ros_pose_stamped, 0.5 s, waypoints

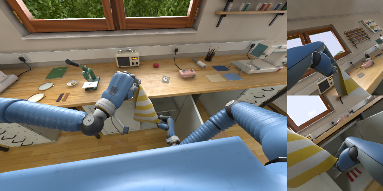R 519 -179 660, 70 62 -35, 70 -70 16, 0, tips 26 60 198, 31 82 200, 11 72 101, -18 69 90. L 539 -36 1051, 71 -46 -53, -44 29 -85, 0, tips 25 -62 198, 30 -84 201, 11 -72 102, -18 -69 90. Head -8 46. Camera 98 -12 1414, 68 -10 -72, -14 -99 0
right_pose: {position: {x: 0.5187, y: -0.1786, z: 0.6605}, orientation: {x: -0.739, y: -0.356, z: -0.550, w: 0.157}}
right_gripper: {position: 0.0000}
right_thumb: {thumb_x: 0.0265, thumb_y: 0.0605, thumb_z: 0.1985}
right_index: {index_x: 0.0307, index_y: 0.0824, index_z: 0.2001}
right_middle: {middle_x: 0.0108, middle_y: 0.0722, middle_z: 0.1011}
right_ring: {ring_x: -0.0184, ring_y: 0.0692, ring_z: 0.0900}
left_pose: {position: {x: 0.5385, y: -0.0364, z: 1.0514}, orientation: {x: -0.416, y: 0.769, z: -0.427, w: 0.231}}
left_gripper: {position: 0.0000}
left_thumb: {thumb_x: 0.0246, thumb_y: -0.0616, thumb_z: 0.1981}
left_index: {index_x: 0.0304, index_y: -0.0842, index_z: 0.2006}
left_middle: {middle_x: 0.0108, middle_y: -0.0719, middle_z: 0.1016}
left_ring: {ring_x: -0.0185, ring_y: -0.0690, ring_z: 0.0903}
head: {pan: -0.139, tilt: 0.804}

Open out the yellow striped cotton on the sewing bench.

right_pose: {position: {x: 0.5473, y: -0.2452, z: 0.8178}, orientation: {x: -0.635, y: -0.509, z: -0.581, w: -0.007}}
right_thumb: {thumb_x: 0.0304, thumb_y: 0.0944, thumb_z: 0.1849}
right_index: {index_x: 0.0378, index_y: 0.0490, index_z: 0.1848}
right_middle: {middle_x: 0.0108, middle_y: 0.0717, middle_z: 0.1018}
right_ring: {ring_x: -0.0184, ring_y: 0.0693, ring_z: 0.0900}
left_pose: {position: {x: 0.5471, y: 0.0570, z: 1.0167}, orientation: {x: -0.436, y: 0.757, z: -0.422, w: 0.242}}
left_thumb: {thumb_x: 0.0304, thumb_y: -0.0945, thumb_z: 0.1850}
left_index: {index_x: 0.0373, index_y: -0.0492, index_z: 0.1848}
left_middle: {middle_x: 0.0108, middle_y: -0.0712, middle_z: 0.1018}
left_ring: {ring_x: -0.0185, ring_y: -0.0691, ring_z: 0.0903}
